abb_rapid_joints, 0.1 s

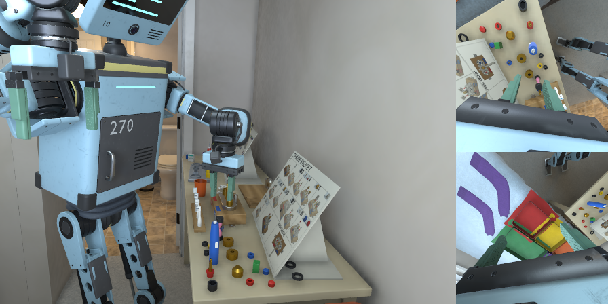R joints 122 77 -84 110 -74 115 -143, 337 -428 1232, 0 0 -100, 0 100 0, 110. L joints 76 12 -73 95 69 -105 167, 411 10 993, -1 2 -100, -100 0 1, 44. Torso joints 514. Base. Camera 809 -761 1317, -44 87 -22, 89 45 4
T_ROB_R: MoveAbsJ [122.0,77.1,-83.8,110.1,-73.8,115.4,-143.1], vmax, fine, tool0;
T_ROB_R: g_MoveTo 110.0;
T_ROB_L: MoveAbsJ [76.5,12.0,-73.0,94.8,69.5,-104.6,167.2], vmax, fine, tool0;
T_ROB_L: g_MoveTo 44.0;
Set_torso [514.3];
Set_base [0.0,0.0,0.0];

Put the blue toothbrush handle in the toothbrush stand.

T_ROB_R: MoveAbsJ [121.9,77.1,-83.8,110.0,-73.8,115.3,-143.1], vmax, fine, tool0;
T_ROB_L: MoveAbsJ [77.2,5.9,-74.2,87.6,68.1,-101.8,168.9], vmax, fine, tool0;
Set_base [0.0,0.1,0.0];
